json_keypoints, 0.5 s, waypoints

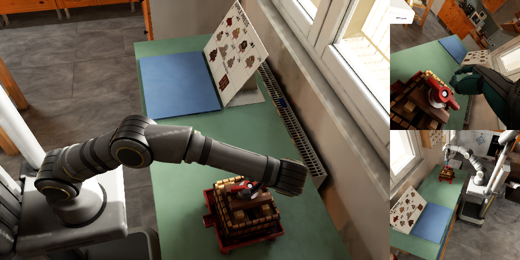R 531 -82 266, 0 -1 -100, 0 100 -1, 0, tips 27 58 88, 23 92 102, 5 32 60. Base. Camera 290 -447 987, 14 61 -78, 98 -22 1
{"arm": {"points": [530.9, -81.6, 386.5, 530.9, -92.3, 266.6, 531.0, -72.3, 266.4], "thumb": [27.1, 58.5, 87.6], "index": [22.8, 92.3, 102.4], "middle": [4.7, 32.2, 60.1]}, "base": [0.0, 0.0, 0.000]}

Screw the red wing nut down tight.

{"arm": {"points": [531.1, -81.6, 386.4, 530.8, -132.4, 266.8, 531.3, -32.4, 266.1], "thumb": [13.1, -10.8, 103.2], "index": [17.8, 89.3, 104.4], "middle": [3.5, 89.9, 104.6]}, "base": [0.0, -0.1, 0.000]}
